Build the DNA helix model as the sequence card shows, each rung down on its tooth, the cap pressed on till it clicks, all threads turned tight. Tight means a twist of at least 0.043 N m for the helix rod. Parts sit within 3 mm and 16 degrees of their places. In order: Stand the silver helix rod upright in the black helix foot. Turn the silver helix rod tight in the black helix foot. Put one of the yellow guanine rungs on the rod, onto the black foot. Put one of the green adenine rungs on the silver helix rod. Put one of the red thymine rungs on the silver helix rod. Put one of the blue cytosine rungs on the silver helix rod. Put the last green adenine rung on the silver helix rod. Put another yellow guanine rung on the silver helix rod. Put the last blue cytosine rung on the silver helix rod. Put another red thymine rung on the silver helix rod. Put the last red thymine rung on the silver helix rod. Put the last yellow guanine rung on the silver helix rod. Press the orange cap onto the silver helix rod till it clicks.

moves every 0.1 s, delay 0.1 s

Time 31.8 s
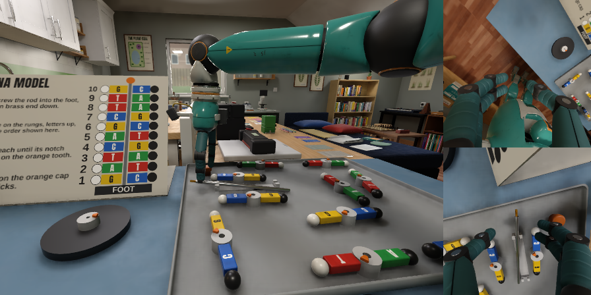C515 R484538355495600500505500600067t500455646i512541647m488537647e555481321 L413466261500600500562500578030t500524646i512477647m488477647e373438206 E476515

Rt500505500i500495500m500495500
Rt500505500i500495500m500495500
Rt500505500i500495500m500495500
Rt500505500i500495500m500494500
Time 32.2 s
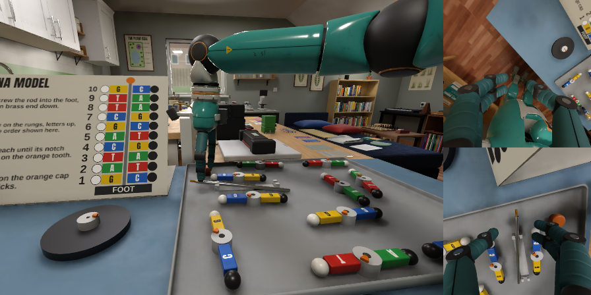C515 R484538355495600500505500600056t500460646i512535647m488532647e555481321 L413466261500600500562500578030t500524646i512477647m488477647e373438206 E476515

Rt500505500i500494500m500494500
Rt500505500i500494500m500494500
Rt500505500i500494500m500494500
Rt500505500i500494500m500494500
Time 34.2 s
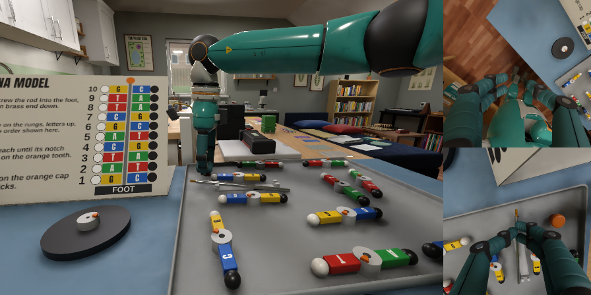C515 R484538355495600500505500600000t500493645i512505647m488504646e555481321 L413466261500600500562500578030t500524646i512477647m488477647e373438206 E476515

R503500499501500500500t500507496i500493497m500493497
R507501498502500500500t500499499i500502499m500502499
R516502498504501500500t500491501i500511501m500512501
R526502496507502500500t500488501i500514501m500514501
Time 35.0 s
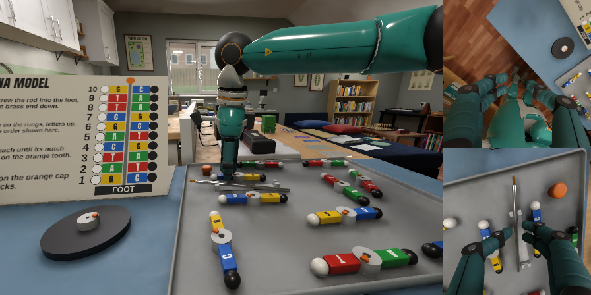C515 R500539352496599516507485599016t500483645i512516646m488516646e572480320 L413466261500600500562500578030t500524646i512477647m488477647e373438206 E476515

R511501498503501500500
hold
hold
hold
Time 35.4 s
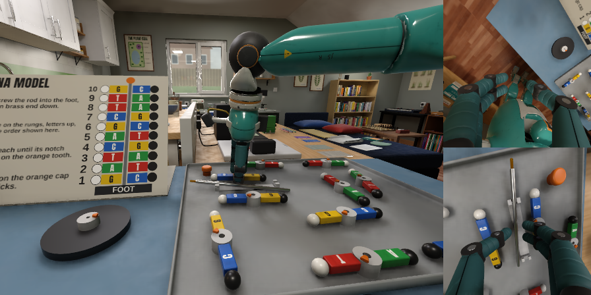C515 R504540352495598520509480598017t500482645i512516646m488516647e578480318 L413466261500600500562500578030t500524646i512477647m488477647e373438206 E476515

R499503501t500501500i500499500m500499500
R499506501500499500500t500505499i500496499m500496499
R499510501501499499500t500501500i500499500m500499500
R499511501t500504499i500496499m500496499
R499511501501500500500t500499501i500501501m500501501
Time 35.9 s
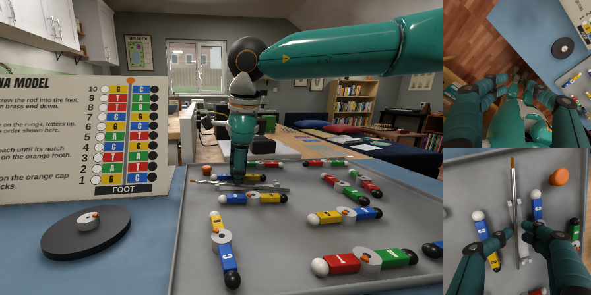C515 R503542352496598520508480598012t500485645i512514646m488514646e578481318 L413466261500600500562500578030t500524646i512477647m488477647e373438206 E476515

R499510501
R499508500
R500506500i500501500m500501500
R500504500
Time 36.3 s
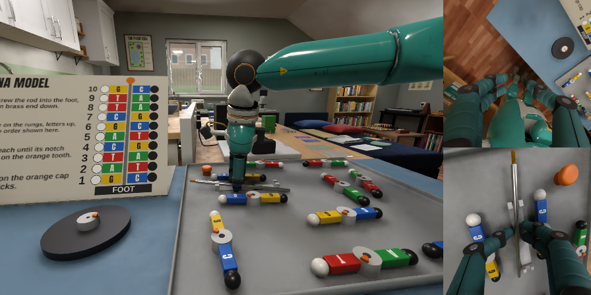C515 R503546353496598521508479598013t500484646i512515647m488515647e577483318 L413466261500600500562500578030t500524646i512477647m488477647e373438206 E476515

hold
hold
Rt500503501i500496500m500495500
Rt500504501i500495500
Ri500495500m500495500
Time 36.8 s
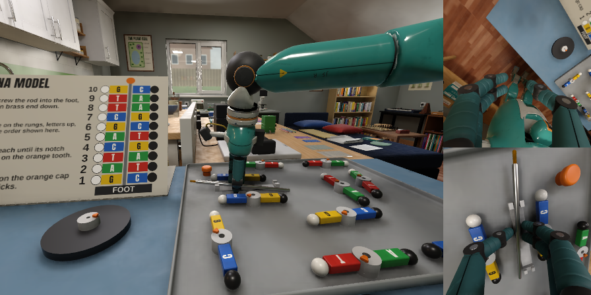C515 R503547353496598521508479598012t500486645i512515647m488515647e577483318 L413466261500600500562500578030t500524646i512477647m488477647e373438206 E476515

R501502501t500505500i500495500m500494500
Rt500504498i500496498m500496498
Rt500513493i500489495m500489495
Rt500521488i500483491m500483491
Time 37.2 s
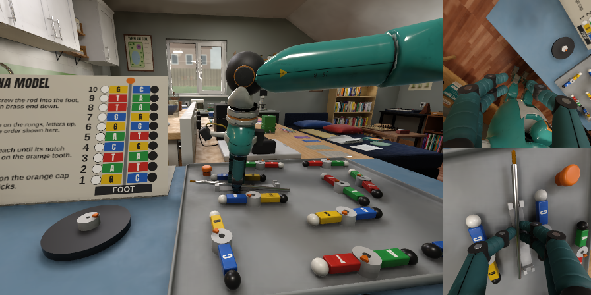C515 R503547353495598521508479598004t500490646i512511647m488511648e577483318 L413466261500600500562500578030t500524646i512477647m488477647e373438206 E476515

Rt500523487i500482491m500481491
Ri500482491m500481491
hold
R501499500
R501495500
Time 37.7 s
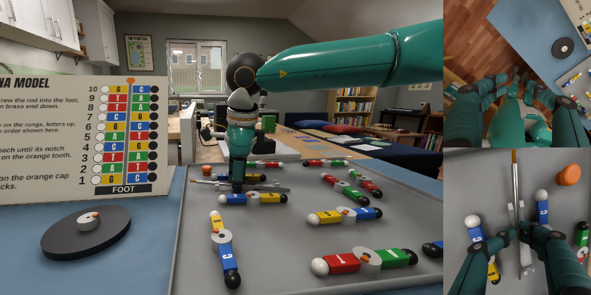C515 R503547353496598521508479597002t500491644i512510646m488510646e577483318 L413466261500600500562500578030t500524646i512477647m488477647e373438206 E476515

R500488500
R499482500498500500500
R499478500494500499500
R499476500490500498500
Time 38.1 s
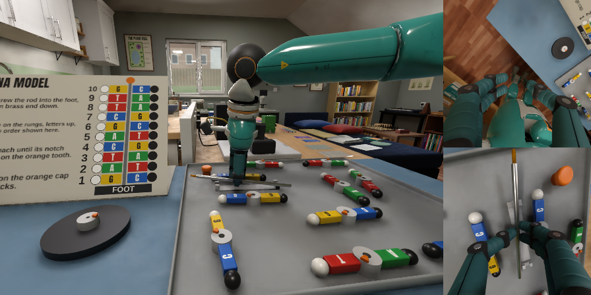C515 R503543352496598520508480598002t500491644i512510646m488510646e577481318 L413466261500600500562500578030t500524646i512477647m488477647e373438206 E476515

R499478500488500497500
R499484500489500497500
R499489500492500498500
R500493500495500499500
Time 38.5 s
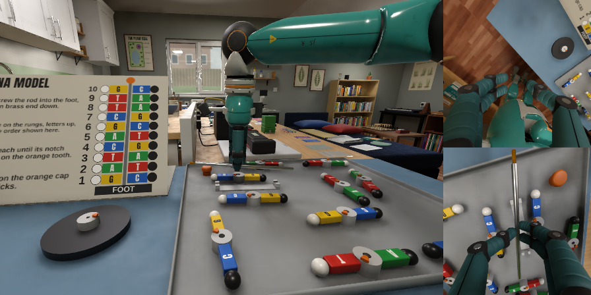C515 R503534352499600505507495600002t500491644i512510646m488510646e572477320 L413466261500600500562500578030t500524646i512477647m488477647e373438206 E476515

hold
R500499500
hold
hold
R498499497500505500500 L502500505500496500500
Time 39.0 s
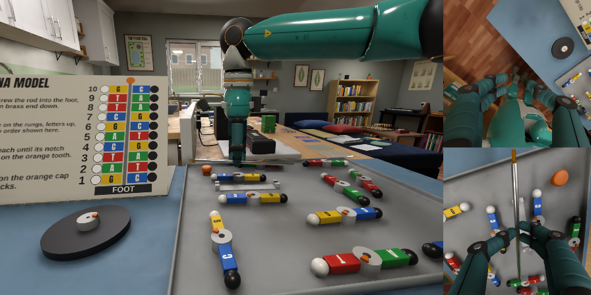C515 R503532352500600500507500600002t500491644i512510646m488510646e571476320 L413466261500600500562500578030t500524646i512477647m488477647e373438206 E476515

R496497494500510500500 L505500511500491500500
R492493488500518500500 L509501520500483500500
R487490483499526501500e498499500 L514501530500475500500e511488525
R481487478498534501500 L518503540500467501500e517486534
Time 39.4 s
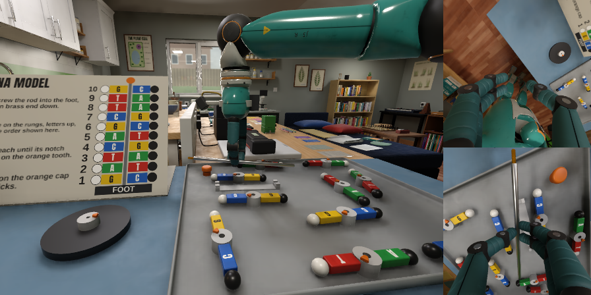C515 R501531349500600500522500598002t500491644i512510646m488510646e570476320 L415466266500600500551500586030t500524646i512477647m488477647e375437210 E476515

R477486477497540502500e492499501 L521504546500461501500e521488540
R473485478494543503500e484501503 L523507550501458501500
R472486481489542504500 L523509551501457501500
R471485485483539506500 L523510551501457500500
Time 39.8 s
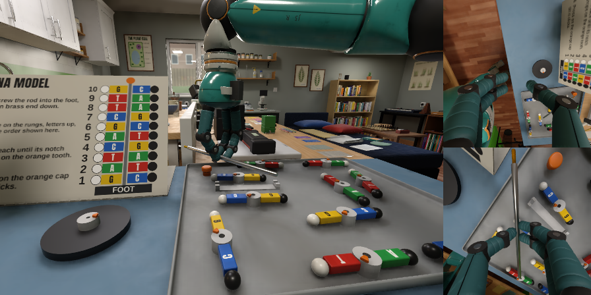C515 R492525339497600495570506571002t500491644i512510646m488510646e565476321 L423468285500600499499501600030t500524646i512477647m488477647e383432227 E476515

R472487488479536509500 L523511550501459500500
R474490490477532510500 L520511543501464501500
R475492491476529510500 L516510534501470501500
R475493492476526509500 L511507524502480500500
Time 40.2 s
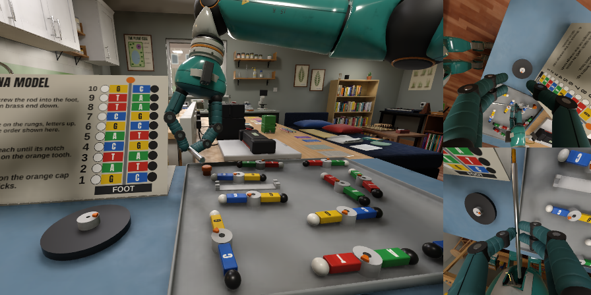C515 R479519333478594473594528520002t500491644i512510646m488510646e561479321 L433472306500600499442501582030t500524646i512477647m488477647e396431244 E476515

R475493492475524507500 L506504514501488500500
R475494493473522506500 L502502506501494500500
R475495493471521505500
R474496493469520504500 L500500500
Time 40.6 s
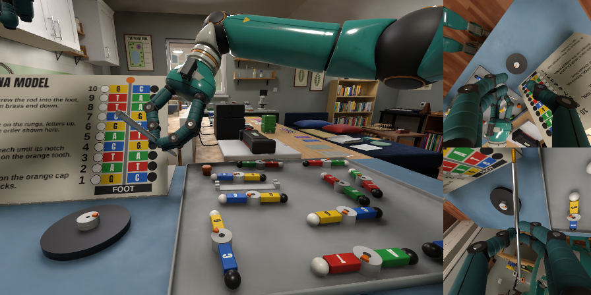C515 R468515329455575452589536473001t500491644i512510646m488510646e558486320 L436474313500600500426500567030t500524646i512477647m488477647e401432249 E476515

R473497492467518503500
R470499490464515506500
R468501489463513509500
R469503488468509512500
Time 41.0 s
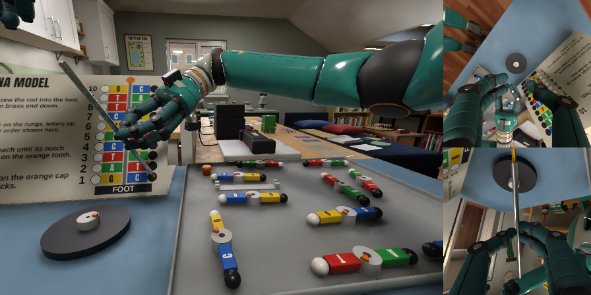C515 R456513325437544436576517437001t500491644i512510646m488510646e552496318 L436474313500600500426500567030t500524646i512477647m488477647e401432249 E476515

R472503488474506513500
R479503491482503511500
R487502494490501508500
R494501497496501505500
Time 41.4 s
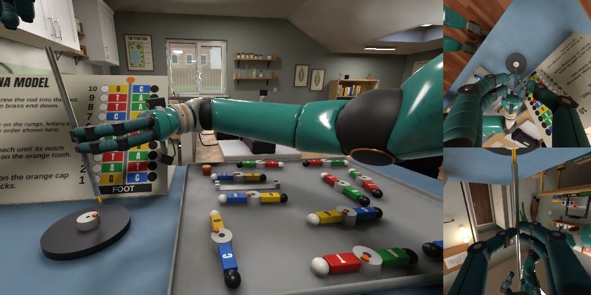C515 R444513320427505432568500426001t500491644i512510646m488510646e544509311 L436474313500600500426500567030t500524646i512477647m488477647e401432249 E476515

hold
hold
hold
hold
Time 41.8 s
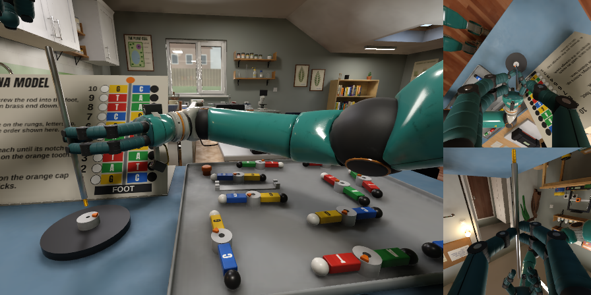C515 R442513320426499433567500426001t500491644i512510646m488510646e542511310 L436474313500600500426500567030t500524646i512477647m488477647e401432249 E476515

Re502493504
R500499500e504488507
Re505486508
Re505487508
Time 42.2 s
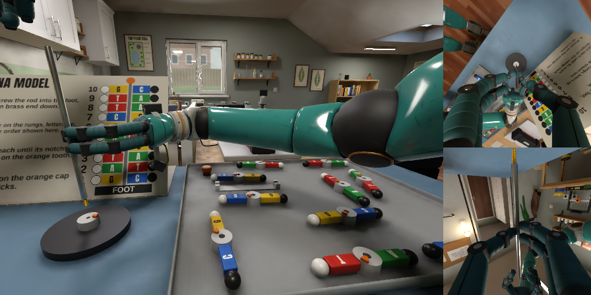C515 R442513320426500433567500426001t500491644i512510646m488510646e543509311 L436475313500600500426500567030t500524646i512477647m488477647e401432249 E476515

Re504486508
Re503487507
hold
hold
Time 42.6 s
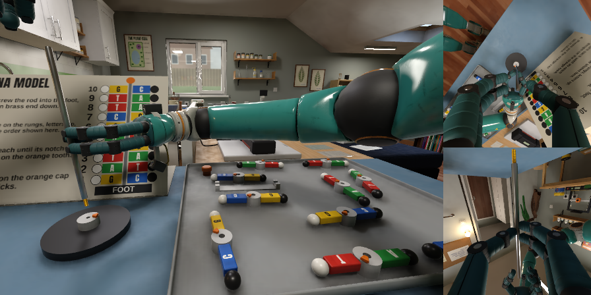C515 R442513320426500433567500426001t500491644i512510646m488510646e545503314 L436475313500600500426500567030t500524646i512477647m488477647e401432249 E476515

hold
R501501500
R502504500499500501500
R502505500
R501506500499500501500
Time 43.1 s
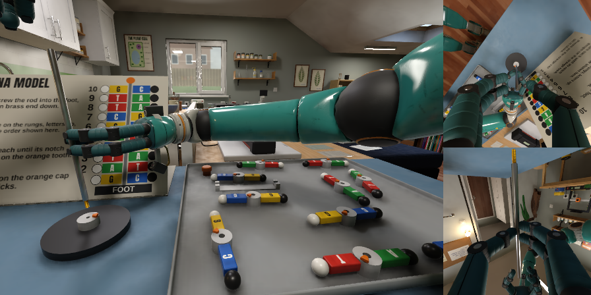C515 R443514320426499433567500426001t500491644i512510646m488510646e545503314 L436475313500600500426500567030t500524646i512477647m488477647e401432249 E476515

R500505500
R500506499
R500505499
R500506500
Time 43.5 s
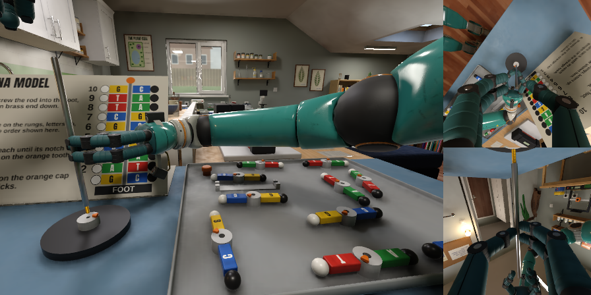C515 R443517320426498433567500426001t500491644i512510646m488510646e544504313 L436475313500600500426500567030t500524646i512477647m488477647e401432249 E476515

R500506500
R500505500
R500505500
R500505500
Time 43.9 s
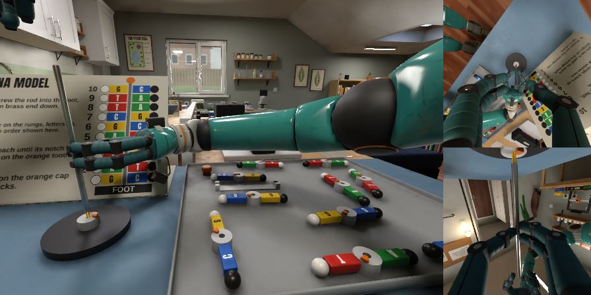C515 R443519320426498433567500426001t500491644i512510646m488510646e544505313 L436475313500600500426500567030t500524646i512477647m488477647e401432249 E476515

R500505500
R500504500
R500504500
R500500500t500521488m500480490
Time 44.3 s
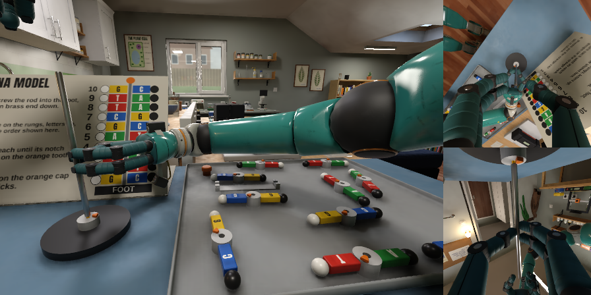C515 R443521320426498433567500426001t500491644i512510646m488510646e543506312 L436475313500600500426500567030t500524646i512477647m488477647e401432249 E476515

hold
hold
hold
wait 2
L501501501500493500500t500496500i500504500m500504500
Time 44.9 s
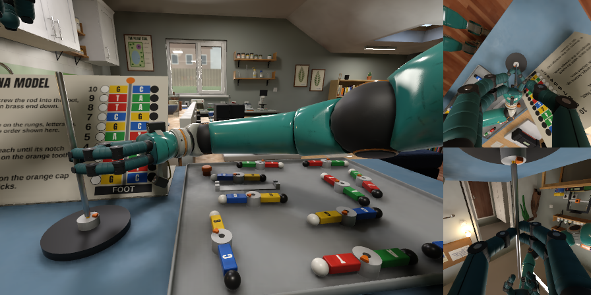C515 R443521320426498433567500426001t500491644i512510646m488510646e543506312 L436475313500600500426500567030t500524646i512477647m488477647e401432249 E476515

L501503503500485500500t500495498i500504499m500504499
L503506505500472500500t500497500i500503500m500503500
L504508506500460500500t500494498i500504499m500504499
L505509508501452500500t500490497i500508498m500508498
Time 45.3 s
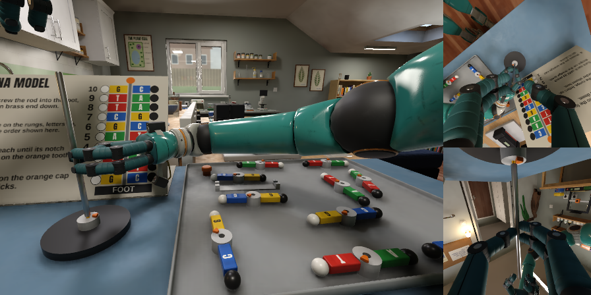C515 R443521320426498433567500426001t500491644i512510646m488510646e543506312 L437476314500600500409500542023t500520645i512480646m488480646e402432250 E476515

L504510509501448500500t500498500i500502500m500502500
L504510509500447500500t500504502i500498501m500498501
L505512508500448500500
L505519507501456500500t500504501
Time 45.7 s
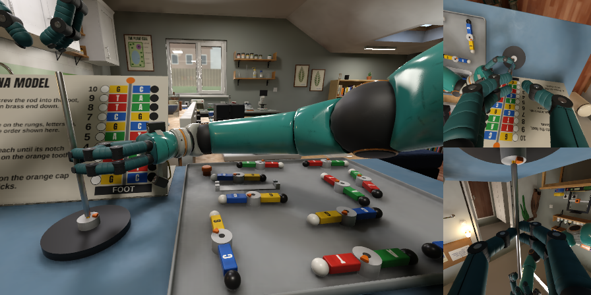C515 R443521320426498433567500426001t500491644i512510646m488510646e543506312 L439481318500600500406500467018t500517645i512483646m488483646e405431252 E476515

L503526505501467500500
L501524503500482500500
L500517501500494500500
L500508500
